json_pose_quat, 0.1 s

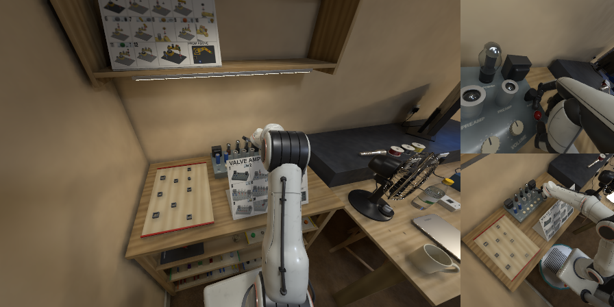R 716 -299 874, 0 0 -100, 51 -86 0, 7, tips 9 46 154, 39 84 156, 9 63 100, -14 59 88, -31 58 79. Base. Camera 25 132 1545, 77 -21 -61, -27 -96 0
{"arm": {"position": [0.716, -0.299, 0.874], "rotation": [0.000, -0.964, -0.264, -0.001], "gripper": 0.007, "thumb": [0.009, 0.046, 0.154], "index": [0.039, 0.084, 0.156], "middle": [0.009, 0.063, 0.100], "ring": [-0.014, 0.059, 0.088], "little": [-0.031, 0.058, 0.079]}, "base": [0.000, 0.000, 0.000]}

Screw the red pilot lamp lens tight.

{"arm": {"position": [0.717, -0.298, 0.875], "rotation": [0.000, -0.964, -0.266, -0.001], "gripper": 0.006, "thumb": [0.008, 0.046, 0.154], "index": [0.041, 0.084, 0.157], "middle": [0.009, 0.063, 0.099]}, "base": [0.000, 0.000, -0.001]}
